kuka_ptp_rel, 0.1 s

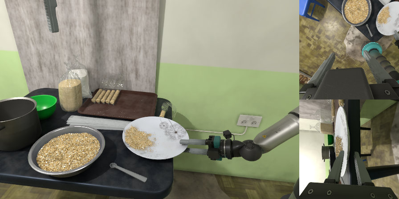R joints 16 39 -79 94 -69 -40 23, 384 -52 17, 86 40 -32, -29 -14 -95, 28. L joints -26 130 31 73 125 -98 6, 395 389 470, 0 0 -100, 0 -100 0, 80. Torso joints 254. Camera 52 430 510, 67 -58 -47, -64 -77 5

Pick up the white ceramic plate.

R: PTP_REL {A1 0.45, A2 -0.71, A3 0.17, A4 -1.08, A5 0.05, A6 0.52, A7 0.22}
R: GRIP(23.8)
